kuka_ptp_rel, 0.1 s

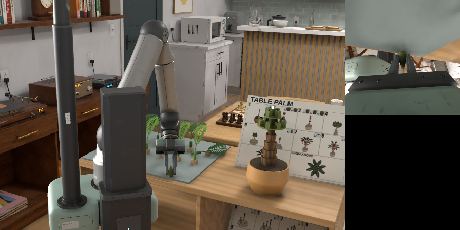R joints 50 30 4 133 -27 55 -9, 155 -225 30, -62 15 -77, -24 -97 0, 17. Torso joints 515. Base. Camera -1272 202 686, 92 -28 -28, -28 -96 2

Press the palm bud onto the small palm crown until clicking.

PTP_REL {A1 0.30, A2 -1.09, A3 0.01, A4 -0.59, A5 0.36, A6 1.48, A7 -1.05}
GRIP(0.0)
